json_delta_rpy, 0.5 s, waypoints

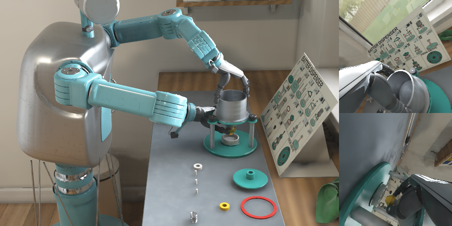R 584 -62 73, 83 -41 -38, 45 89 2, 15, tips 15 26 124, 15 68 125, 6 45 62. L 590 -65 194, 0 0 -100, -91 -41 0, 96, tips 15 10 123, 22 -103 124, 4 -101 125. Base. Camera 448 -1522 865, -4 89 -45, 100 3 -3

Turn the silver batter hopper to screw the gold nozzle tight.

{"right": {"position": {"x": 0.1, "y": 0.4, "z": 0.5}, "rotation": {"roll": 0.1, "pitch": 0.1, "yaw": 0.0}, "grip": 0.00, "thumb": {"thumb_x": 0.6, "thumb_y": 7.3, "thumb_z": -2.1}, "index": {"index_x": 0.4, "index_y": -5.2, "index_z": -1.0}, "middle": {"middle_x": 0.0, "middle_y": 0.0, "middle_z": 0.1}}, "left": {"position": {"x": -0.4, "y": -1.2, "z": 1.5}, "rotation": {"roll": -0.3, "pitch": 0.5, "yaw": -58.4}, "grip": 0.87, "thumb": {"thumb_x": -1.0, "thumb_y": -12.4, "thumb_z": 3.4}, "index": {"index_x": -0.8, "index_y": 6.4, "index_z": 2.9}, "middle": {"middle_x": 0.7, "middle_y": 6.6, "middle_z": 0.6}}, "base": {"forward": -0.2, "left": 0.0, "turn_left": 0.0}}
